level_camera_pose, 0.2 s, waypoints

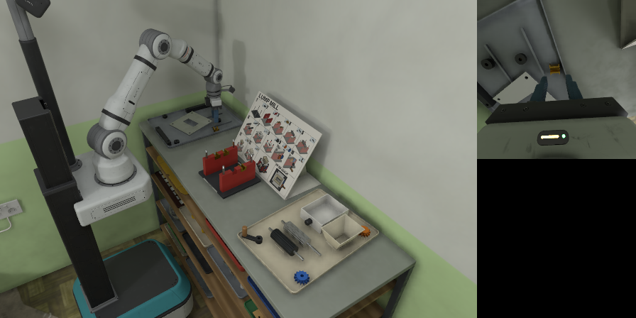R -117 934 1596, 0 100 0, 28 0 -96, 36. Base. Camera 1018, 0 60 80, 100 0 0
R471734649500600500528500404036 B500500500

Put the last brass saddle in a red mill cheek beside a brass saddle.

R471737650500600500528500404036
